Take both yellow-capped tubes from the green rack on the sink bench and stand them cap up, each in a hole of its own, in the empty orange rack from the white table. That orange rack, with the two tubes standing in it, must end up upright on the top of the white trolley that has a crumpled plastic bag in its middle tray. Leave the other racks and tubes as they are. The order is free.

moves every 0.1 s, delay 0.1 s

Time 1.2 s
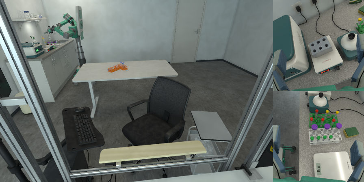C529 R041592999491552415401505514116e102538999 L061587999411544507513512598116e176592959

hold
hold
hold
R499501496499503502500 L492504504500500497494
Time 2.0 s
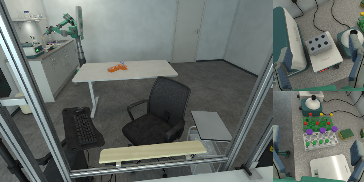C529 R040593999481549415403501523116e100538999 L054592999416553506513509599099e170581958

R493509477495515508494 L460526512500499483488
R492509478495516508500 L460526512500499483500
R492509478495516508495 L460526512500498483488e439468527
R493509477494516509500 L460526512501498483500
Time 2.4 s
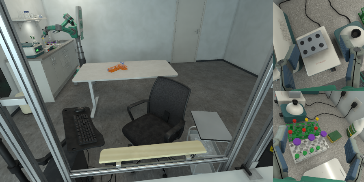C529 R035598999454539420412491547096e092540999 L034606999434575505513505599072e147558965

R493508477494516509495 L460525512501499484489
R493508478495516508500 L462523512500499485500
R493508478495515508496e470512458 L466521511500499486496
R494509477495515509500e470514453 L475515509501500490500
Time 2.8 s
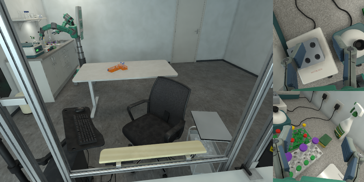C529 R031603999432527432427486567087e080546999 L016618999454589504512502599051e122552979

R494508478495515508495e473517451 L485509506501500494500
R496508479497513504500e480513455 L494503503500500497500
R496508480500510499495e488505460
R495509482504506493500
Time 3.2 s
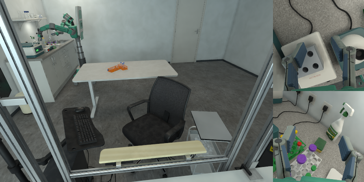C529 R028607999419518444441484579081e069551999 L010622999462592505512500599050e110554987

R496509483507503487495
R496509484508502484500 L501498502
R496509485508501484495
R496509485508501484500
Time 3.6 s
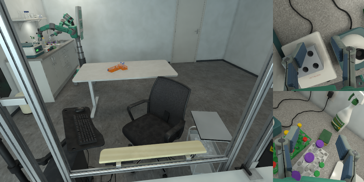C529 R025612999421539452444487582067e069547999 L010622999462592505512500599050e110554987

R496509485508501483495
R497509484508501483500
R497509484508501483495
R497509485507501484500
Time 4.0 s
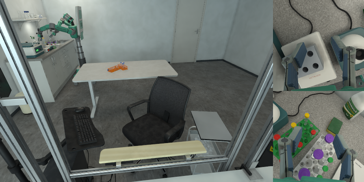C529 R023616999431560459443491581060e072540999 L010622999462592505512500599050e110554988

R496510484507501484495
R495513482508501484500
R495517479508501484500
R495522476506500486500
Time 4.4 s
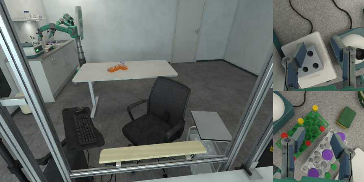C529 R020621999447578467442495582050e073540999 L010622999462592505512500599050e110554988

R494526474504500489500
R493528473504500492500
R494528473503500494500
R496522479502500495500
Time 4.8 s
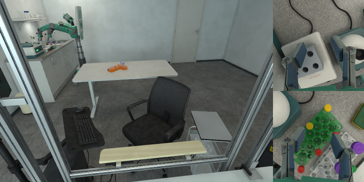C529 R016634999463590475442499581050e069556999 L010622999462592505512500599050e110554988

R497515487501501497500
R499506495
R501501500500500500500
hold
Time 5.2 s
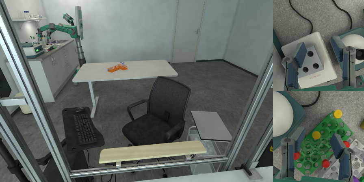C529 R015640999467592477443500582050e069567999 L010622999462592505512500599050e110554988

hold
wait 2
R502497502 L502498501
R502496502 L503497501
hold
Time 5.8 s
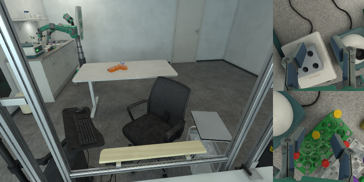C529 R015640999467592477442500582050e069567999 L010622999462592505512500599050e110554988

L502497501
hold
hold
R502507502500500500497
R502517501500500501493
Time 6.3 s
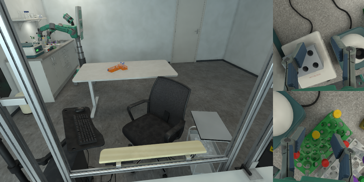C529 R015640999467592477442500582050e069566999 L010621999462592505512500599050e110553987

R501524501
R501525500500500500492
R501522501
R502516501500500501494
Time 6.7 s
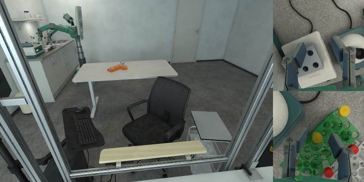C529 R015651999467592477442500582042e068572999 L010621999462592505512500599050e110553987

R501508501
R502503501
hold
hold
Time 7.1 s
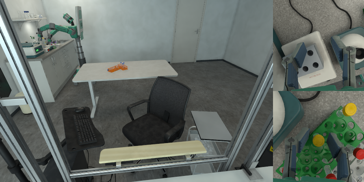C529 R015655999466591477442499582036e068575999 L010621999462592505512500599050e110553987

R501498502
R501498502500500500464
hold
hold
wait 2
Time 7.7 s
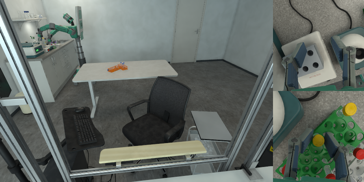C529 R015655999466591477442499582016e068575999 L010621999462592505512500599050e110553987

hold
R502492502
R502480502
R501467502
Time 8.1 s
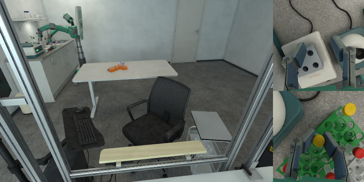C529 R015653999467591477442499582016e068574999 L010621999462592505512500599050e110553987

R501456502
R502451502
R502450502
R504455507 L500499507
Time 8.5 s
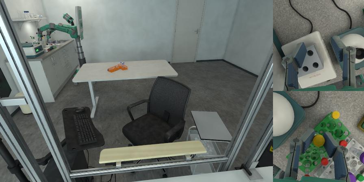C529 R015635999466591477442499582017e069565999 L010621999462592505512500599050e110553987

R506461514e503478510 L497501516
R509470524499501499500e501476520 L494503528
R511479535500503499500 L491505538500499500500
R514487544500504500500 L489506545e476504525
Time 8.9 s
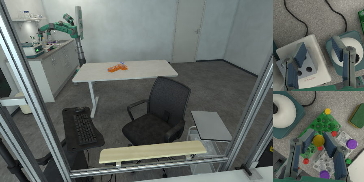C529 R018620999466591477443500583017e070554999 L008623999462592505512500599050e107553991

R517493550500504500500 L489507548e475506527
R519497553500503499500 L489507548e475507529
R520498553501503499500 L489507547
R519499553501504499500 L489510546
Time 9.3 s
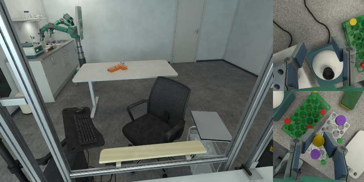C529 R025617999465591478448500585016e072542999 L003627999462592504511500599050e097553999

R519498552501504499500 L489513544
R519498552500504500500 L490517540
R519498552500504500500 L493520534
R519499553501504499500 L495519526e486517521
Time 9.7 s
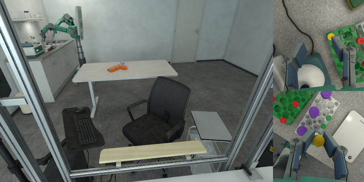C529 R033617999464591480453500588016e076534999 L000634999462593504511500599050e089556999

R519499553501504499500 L497515517e489517514
R519498553501504500500 L499509509
R519498552501504500500 L501503504
R519498551501504499500
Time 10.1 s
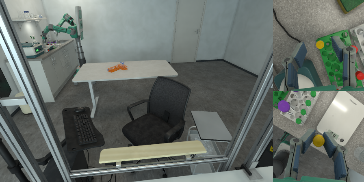C529 R040617999463591482457500590016e085531999 L000640999462592504511500599050e085561999

R518499548501503499500
R514499540501503500500 L501498499
R510499529
R507499517
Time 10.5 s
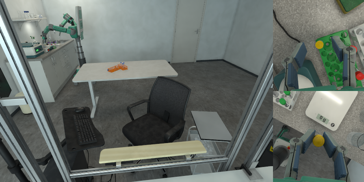C529 R047616999462591484462500592016e095533999 L000640999462592504511500599050e085561999

R504499506500501499500
hold
hold
hold
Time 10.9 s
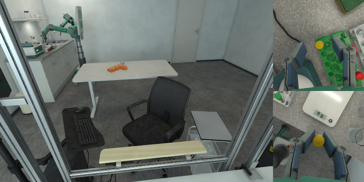C529 R049616999463591484462500593016e098534999 L000640999462592504511500599050e085561999

hold
hold
R501499497 L502498498
hold
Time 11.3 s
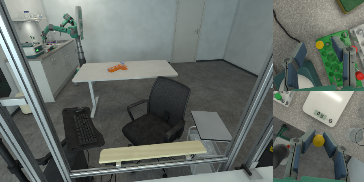C529 R049616999463591484463500593016e097534999 L000640999462592504511500599050e085561999

hold
R502498499
hold
L502499499500500500497
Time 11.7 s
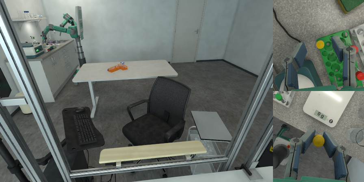C529 R049616999463591484462500593016e097534999 L000640999462592504511500599050e085561999

L502506499
L502515499500500500494
L501523499500500500504
L501525498
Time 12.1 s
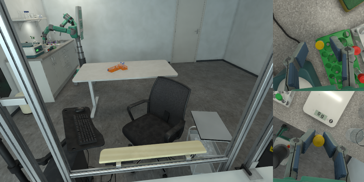C529 R049616999463591484462500593016e097534999 L000643999462592504511500599044e084563999

L501523498500500501500
L501516498500500501492
L502510499
L502504500
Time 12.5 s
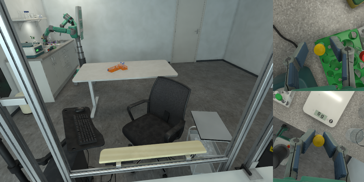C529 R048616999463591484462500593016e097534999 L000654999462592504511500599044e083567999

hold
hold
L502498499500500500464
hold
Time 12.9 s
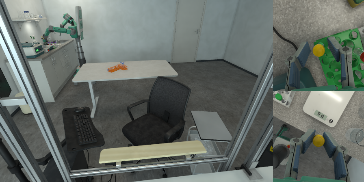C529 R049616999463591484462500593016e097534999 L000655999462592504511500599036e082568999

hold
hold
L501494499
L501483499e502498497
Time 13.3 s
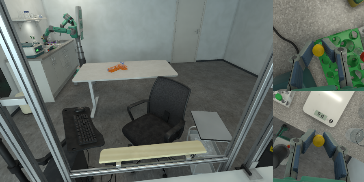C529 R049616999463591484462500593016e097534999 L000655999462592504511500599015e082568999

L502470499
L502459499
L502452499
L503450500
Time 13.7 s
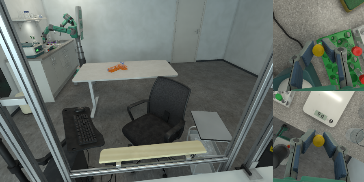C529 R049616999463591484462500593016e097534999 L000641999461592504511500599015e084562999

L506454500500501500500e507484496
L512460501
L521468502500503500500
L532477504500507500500
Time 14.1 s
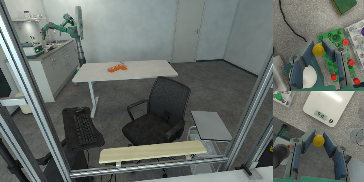C529 R048616999463591484462501593016e097534999 L000623999461592504512500599015e089553999

R502498499501500501500 L542485506500510500500
L550492507500511499500e519487476
L554496508500512499500e519490476
L555497509501512499500e519490479
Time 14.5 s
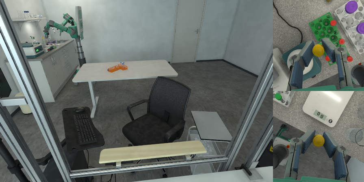C529 R049616999462591485462500593016e097533999 L015618999462592509525501597015e097544999

L555497509501511499500e519490481
L555498509500511499500e518492483
L554498509500511499500e517494484
L551498508500511499500
